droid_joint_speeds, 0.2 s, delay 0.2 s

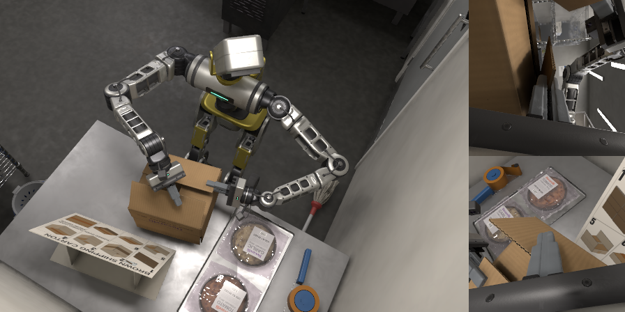R joints 102 16 -77 77 -86 61 4, 553 80 301, 38 64 -67, 86 -51 1, 0. L joints 60 72 -65 112 -10 40 -17, 428 130 235, 20 -98 0, -30 -6 95, 3. Torso joints 408. Base. Camera 903 363 1562, -42 -14 -90, -45 89 7

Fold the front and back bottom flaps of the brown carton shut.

[-0.06, 0.26, -0.18, 0.56, -0.25, -0.37, 0.37, 1.00, 0.00, 0.00, 0.00, 0.01, 0.00, 0.00, 0.00, 1.00, -0.001, 0.000, 0.000, 0.00]
